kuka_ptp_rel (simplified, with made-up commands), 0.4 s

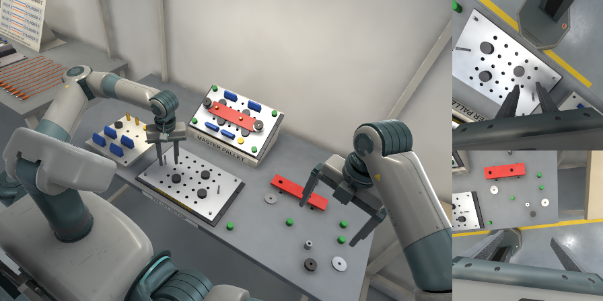R joints 149 69 -111 114 -57 112 -117, 402 -422 312, 0 0 -100, -25 -97 0, 128. L joints 95 37 -82 125 100 -96 -46, 472 137 97, 0 0 -100, -71 71 0, 44. Torso joints 622. Base. Camera -45 -347 867, 64 31 -71, 52 -85 9

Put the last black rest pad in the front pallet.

R: PTP_REL {A1 -0.06, A2 0.15, A3 -0.04, A4 0.03, A5 -0.12, A6 -0.02, A7 -0.11}
L: PTP_REL {A1 0.16, A2 11.88, A3 -0.09, A4 -2.94, A5 -0.56, A6 -1.67, A7 -14.77}
